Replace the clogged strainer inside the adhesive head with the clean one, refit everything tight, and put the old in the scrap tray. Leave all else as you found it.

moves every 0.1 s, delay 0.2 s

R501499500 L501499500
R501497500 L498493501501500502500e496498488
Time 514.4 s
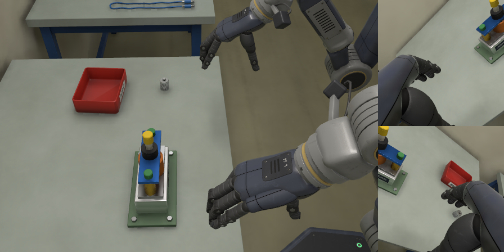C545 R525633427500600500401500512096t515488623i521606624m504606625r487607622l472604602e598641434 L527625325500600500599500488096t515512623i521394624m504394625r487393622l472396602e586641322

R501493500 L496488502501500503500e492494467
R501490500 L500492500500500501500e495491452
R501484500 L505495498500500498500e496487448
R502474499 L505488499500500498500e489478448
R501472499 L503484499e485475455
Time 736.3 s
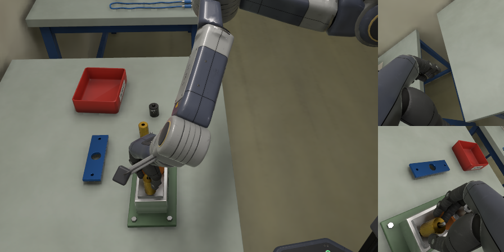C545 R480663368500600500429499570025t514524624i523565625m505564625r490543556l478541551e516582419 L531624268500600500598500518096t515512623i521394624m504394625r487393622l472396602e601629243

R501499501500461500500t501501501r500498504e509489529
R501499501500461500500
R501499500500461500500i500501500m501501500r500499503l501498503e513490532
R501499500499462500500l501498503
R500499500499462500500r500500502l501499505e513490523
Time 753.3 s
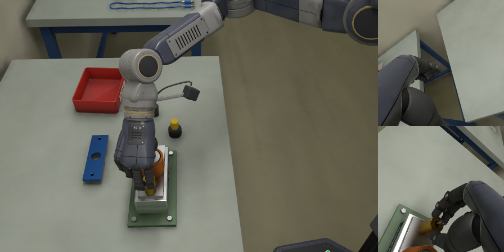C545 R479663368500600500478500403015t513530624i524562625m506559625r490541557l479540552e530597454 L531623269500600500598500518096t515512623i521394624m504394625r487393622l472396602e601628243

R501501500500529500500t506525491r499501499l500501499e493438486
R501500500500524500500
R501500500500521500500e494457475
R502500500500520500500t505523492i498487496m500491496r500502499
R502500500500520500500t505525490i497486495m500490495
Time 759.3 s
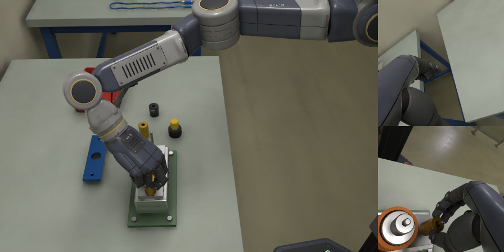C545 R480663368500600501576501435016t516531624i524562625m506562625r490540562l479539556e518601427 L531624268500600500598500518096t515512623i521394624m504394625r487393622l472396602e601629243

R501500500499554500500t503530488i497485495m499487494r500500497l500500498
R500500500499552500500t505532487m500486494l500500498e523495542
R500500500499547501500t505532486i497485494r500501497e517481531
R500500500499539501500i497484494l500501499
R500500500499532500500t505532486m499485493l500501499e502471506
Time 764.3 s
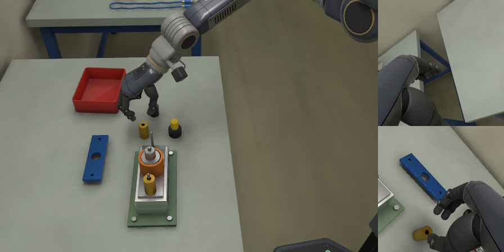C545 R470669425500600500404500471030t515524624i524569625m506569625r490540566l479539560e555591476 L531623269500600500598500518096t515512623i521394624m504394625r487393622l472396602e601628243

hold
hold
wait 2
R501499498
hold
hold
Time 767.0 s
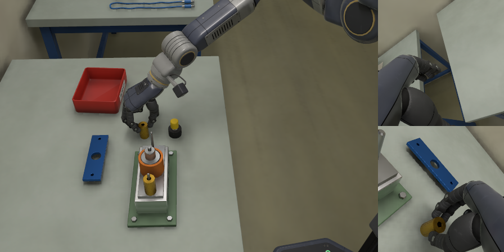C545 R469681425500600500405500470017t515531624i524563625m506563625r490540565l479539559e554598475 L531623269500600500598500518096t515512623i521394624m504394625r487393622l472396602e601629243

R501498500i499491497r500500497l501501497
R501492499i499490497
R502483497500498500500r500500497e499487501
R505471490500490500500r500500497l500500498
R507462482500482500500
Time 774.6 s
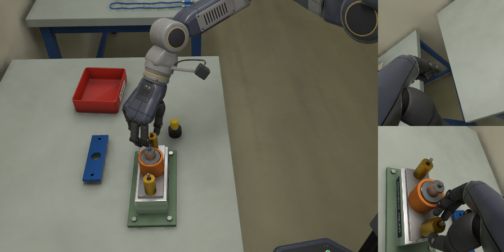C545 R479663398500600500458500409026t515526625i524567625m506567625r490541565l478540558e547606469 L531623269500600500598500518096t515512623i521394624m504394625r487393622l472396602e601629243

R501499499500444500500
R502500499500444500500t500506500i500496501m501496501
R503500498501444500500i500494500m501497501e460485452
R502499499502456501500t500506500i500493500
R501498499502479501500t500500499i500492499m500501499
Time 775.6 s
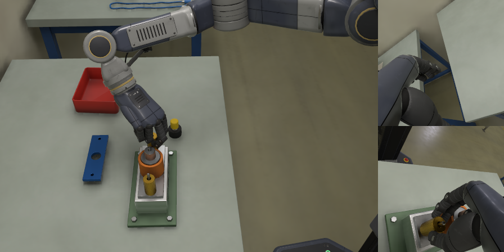C545 R479663398500600500577500436017t515529625i524561626m506561624r490540565l478539559e525604444 L531623269500600500598500518096t515512623i521394624m504394625r487393622l472396602e601629243

Ri498489497m500491497r500500497l500500498
Rt502525491i498488496m500490496r500500497l500500498
R501499499500511500500t502529489i498486495m500488495r500500497l500500498
R501499500500533500500l500501498e518507527
R501499500500549501500t502529488r500501497l500501498
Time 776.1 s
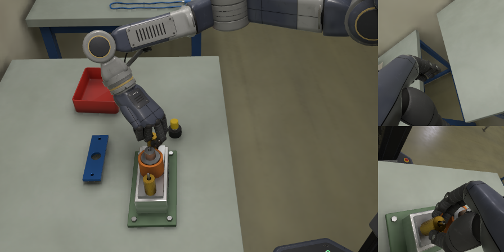C545 R479663398500600500572500431016t515530624i524561626m506561624r490540560l479540554e526605445 L531623268500600500598500518096t515512623i521394624m504394625r487393622l472396602e601629243

R501499500500555501500l500501498e538512542
R500500500500555500500
R500500500500552500500e535502530
R500499500500549500500t504529489m499487494r500502499l500501499
R500499500499543500500e519488517
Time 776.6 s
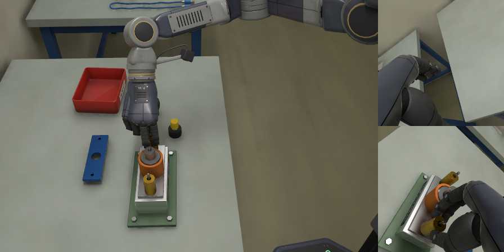C545 R479663398500600501482501402015t514531624i525561625m506562625r490541557l478541552e545609466 L532623269500600500598500518096t515512623i521394624m504394625r487393622l472396602e601629243

R500499500499538501500
R500500500500536500500e506491506
R500500500500535500500
R500500500500535500500
R500500500500536500500
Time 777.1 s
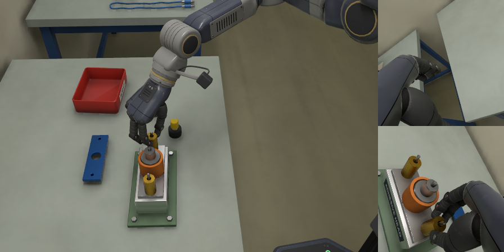C545 R479663398500600500420500440015t514531624i525561625m506561625r490542556l478542551e551604472 L531623268500600500598500518096t515512623i521394624m504394625r487393622l472396602e601629243

R500500500500539500500
R499500501500544500500t505529488r499501500
R499500501500549500500e471517472
R499499501501553500500
R499499501501555500500e464515457
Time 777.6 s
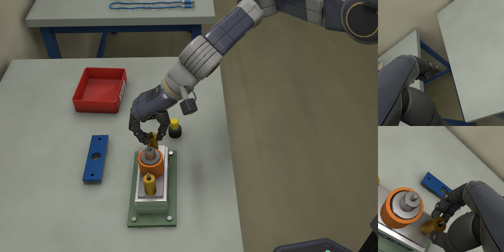C545 R479663398500600499401500515015t514530624i525560625m506561624r490543556l478542551e543611464 L532623268500600500598500518096t515512623i521394624m504394625r487393622l472396602e601629243

R500500501501556500500e467512454
R500500502501556500500e470509452
R501500502500556499500t507529488e470490458
R501500501500556499500e469464465
R501500501501556499500e472452467
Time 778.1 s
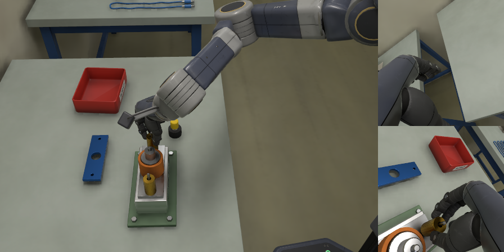C545 R479663398499600499465501594015t513530624i525560625m506561624r490543556l478542551e527615441 L532624268500600500598500518096t515512623i521394624m504394625r487393622l472396602e601629243

R501499501500543499500t503515496i498494498m500493497e482464475
Rt499500500i500499500m500500501e492481488
R500499501499490499500t499498500i500501500m500501500e497476501
R500499502500464499500t500497500i500502500m500502500e501468512
R501499502500450499500t500497499i500504499m500503499
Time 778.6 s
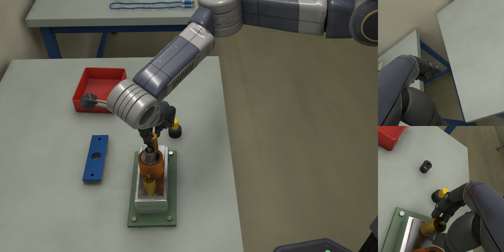C545 R479663398499600500520500598018t513529624i525561625m506562625r490543556l478542551e519600432 L531624268500600500598500518096t515512623i521394624m504394625r487393622l472396602e601629243

R502499501500446499500t500497500i500504500m500504500e513477530
R502500501500445499500m500502500
R501500501500445499500i500502500
R501499501500445500500r500498502l500499502
R501499500499445500500t501501500i499501500m500501500r500498504e532487539
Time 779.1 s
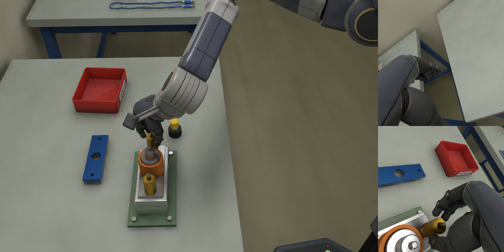C545 R479663398500600500423500564027t513524624i525566625m506566625r490543556l478542551e527585450 L531623268500600500598500518096t515512623i521394624m504394625r487393622l472396602e601629242

R501500500499448500500t502502500r500498507l501498505
R501500501500453500500l501499503e526484523
R501500500500457500500i500501500l501498505
R499498500499465500500r500500502e513487508
R498498501499473500500r500500502e509497507
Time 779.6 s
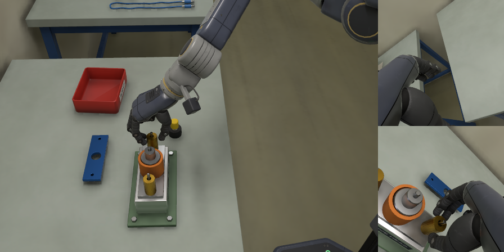C545 R479663398501600501404501473026t515526624i524567625m506567625r490541563l478540556e541576465 L531623269500600500598500518096t515512623i521394624m504394625r487393622l472396602e601629243

R499499501499477500500r500500502l500500502e506504506
R500499501499478500500
R500499500499476500500e509533512
R500499500500473501500e511556513 Le500500499
R501499500500470501500e507562505
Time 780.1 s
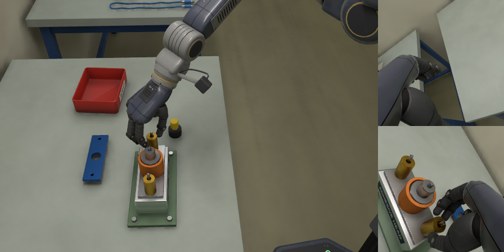C545 R479663398500600500427500431027t515526624i524568625m506567625r490541566l478539559e546581470 L531624268500600500598500518096t515512623i521394624m504394625r487393622l472396602e601629243

R501499500500469500500e502556496
R501500500500463500500e491550484
R501500500501453500500
R502500499501447500500
R502499499500445500500t500501500
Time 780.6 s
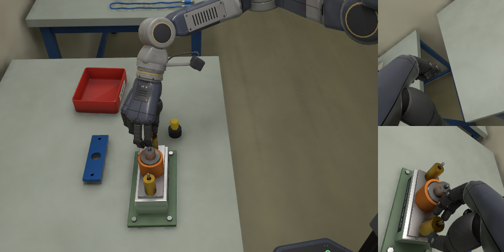C545 R479663398500600500478500402027t515526624i524568625m506567625r490541566l478539560e547606468 L531623269500600500598500518096t515512623i521394624m504394625r487393622l472396602e601628242

R502500499500444500500t500506500i500496500m501497501e458488456
R503500498501444500500m501502501
R502499499502459500500t500505500i500496500
Rt500500499i500496500m500502500
Ri500496500
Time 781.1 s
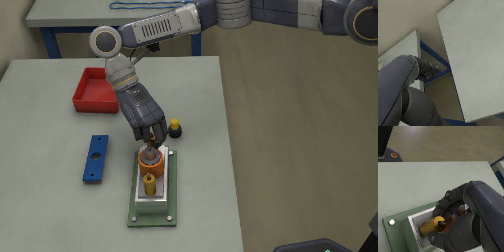C545 R479663398501600499575499434022t516528625i524564625m506566625r490541566l478539560e525605444 L531624268500600500598500518096t515512623i521394624m504394625r487393622l472396602e601628243

Rt499501499i500496500
Rt499502500i499500500
Rt501513497i499496498m500495498r500500499l501500499
R500499500t502519495i498493497m500492497r500500497l501500497
Rt501514496i499494498m500494498
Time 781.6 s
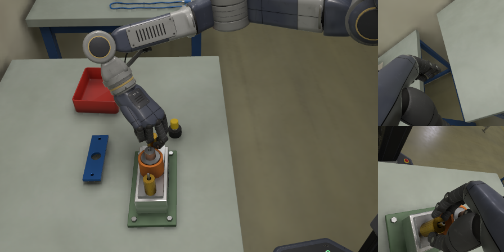C545 R479663398501600500577499436022t515527625i524562626m506567625r490541566l478539560e524605443 L532623268500600500598500518096t515512623i521394624m504394625r487393622l472396602e601628243

R501499499500505501500t501515496i498491498m500496499r500500497
R501499499500526501500t501518495i498490497m499495499r500500497l501501498e515504523
R501499499500546500500t502520493i498488496m499493497l501501498
R501499500500554500500t502523492i498487495r500500497l501501498e536512542
R500500500500555501500m500493497l500500498
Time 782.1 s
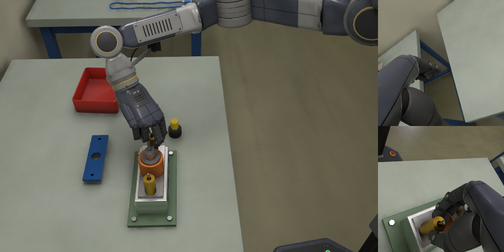C545 R479663398500600501556501417017t515530624i524562625m506562624r490541561l479540556e527605448 L531623268500600500598500518096t515512623i521394624m504394625r487393622l472396602e601628243

R499500500500553501500t503520493i498489496m500495498r500501497l500500498e537503533
R499500499500551500500m500494498l500500498
R500499500499545500500t503521493i498488496r500501497l500501498
R500499500499539501500t503524491i498487495m500493497r500501498e514486513
R500500500500536501500t503527490i497486495m500491496l500501499
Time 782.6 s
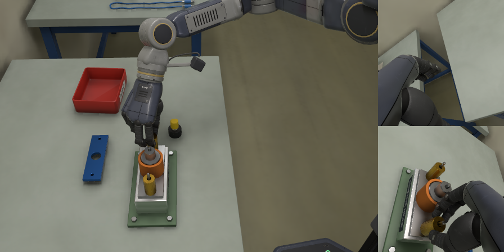C545 R479663398500600501460501408016t515530624i524561625m506562624r490541558l479540553e547608468 L532623268500600500598500518096t515512623i521394624m504394625r487393622l472396602e601628242

R500500500500535500500r500501499l500501499e503492504
R500500500500535500500
R500500500500535500500t504527490
R500500500500538500500
R499500501500543500500
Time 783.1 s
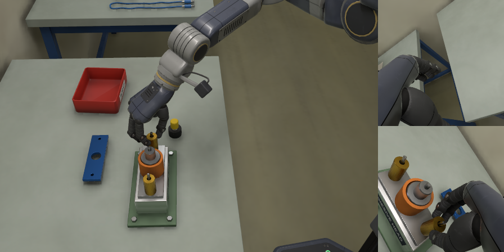C545 R479663398500600500411500454016t515530624i523561625m506562624r490543556l478542551e551603472 L531623268500600500598500518096t515512623i521394624m504394625r487393622l472396602e601628243

R499500501500547500500
R500500501500552500500e467515467
R500500501501555500500
R500499501501556500500e465513454
R500499502501556500500
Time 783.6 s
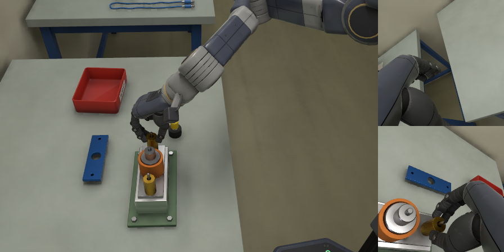C545 R479663398500600499413500548016t514530624i523561625m506562624r490543556l478542551e537614457 L531623268500600500598500518096t515512623i521394624m504394625r487393622l472396602e601628242

R501500502501556499500e471498456
R501500501500556499500e469470463
R501500501500556499500t506527489e471455467
R502499501500548499500t504518494i499491497m499494498e479461472
R501499501500526499500t501504499i500498499m500498499e489477483
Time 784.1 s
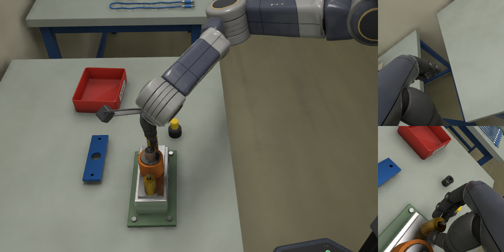C545 R479663398499600499489501599016t514530624i523561625m506562624r490543556l478542551e524611439 L531623268500600500598500518096t515512623i521394624m504394625r487393622l472396602e601628243

R501499501500500499500t500499500i500501500m500501500e497481498
R501499502500472499500t500497500i499502500m501502500e500470509
R500499502500453499500t500497500i499503500m500503500e505467520
R501499501500446499500t500497500
R502500501500445499500i500502500m500501500
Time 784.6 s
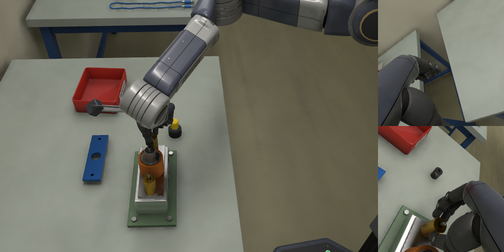C545 R478663398499600500482500598022t514527624i523563625m507564624r490543556l478542551e520590436 L531624268500600500598500518096t515512623i521394624m504394625r487393622l472396602e601629242

R502500501500445499500m500499500
R501499501500445499500i501501500m500500501r500499502l500499502e526486538
R500499501500446500500i501501500r500499504l500498504e530484538
R501499500499447500500t501501500i501502500m500502501l500499503
R501499500499451500500i500501500m500501500e529485527
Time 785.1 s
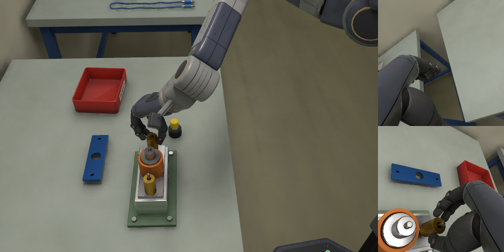C545 R479663398500600501405500532026t514525624i524566625m506565625r490542558l478541552e532582457 L531623268500600500598500518096t515512623i521394624m504394625r487393622l472396602e601628242

R500500501499455500500i500501500m500501500r500500502l501500502
R500499501499462500500e515486510
R499498500499471501500r500500502l500500502e509493506
R499499500499476500500r500500502l500500502e506500505
R499499501500478500500m500501500
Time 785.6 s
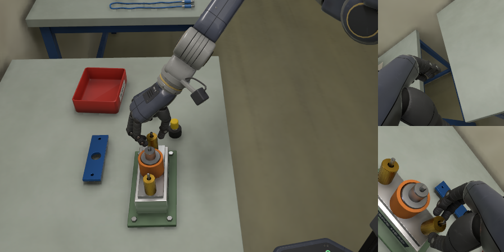C545 R479663398500600500411500455026t515526624i524567625m506567625r490541561l478540556e543575466 L531623268500600500598500518096t515512623i521394624m504394625r487393622l472396602e601628243

R499498500500477501500r500500502l500500502e508526511
R500499500500474500500r500500502e511553515
R501499500499471500500e511562510
R501500500499469500500t500501500r500500502e504556499
R501500500500465500500r500499501l501499501e494552487
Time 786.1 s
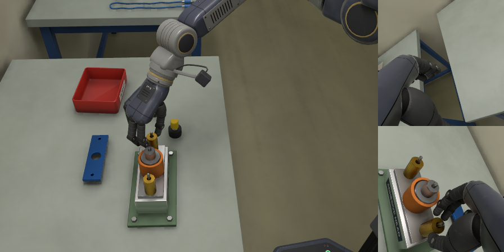C545 R479663398500600500441500419027t515526624i524567625m506568625r490541564l478540558e548593471 L531623269500600500598500518096t515512623i521394624m504394625r487393622l472396602e601628243

R501500500501456500500e482538477
R502500500501448500500r500499501
R502500499501445501500
R502500499501444501500t500505500i500496500m500496501e457489458
R503500498501444500500m501500501
